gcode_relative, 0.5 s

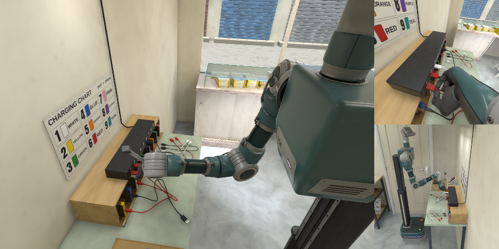R 524 -159 125, 50 2 -86, -6 -100 -6, 0, tips 17 40 106, 18 57 108, 6 43 74, -10 40 66, -21 39 60. Base. Camera 285 386 731, 8 -84 -54, -99 -12 3

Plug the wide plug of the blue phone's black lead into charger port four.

G91 G1 X-16.4 Y-0.3 Z19.0 A-1.7 B0.2 C2.9 S14.1
M100 (thumb) -0.6 -6.2 -0.8
M100 (index) -0.2 6.0 0.1
M100 (base) 0.6 0.1 0.0
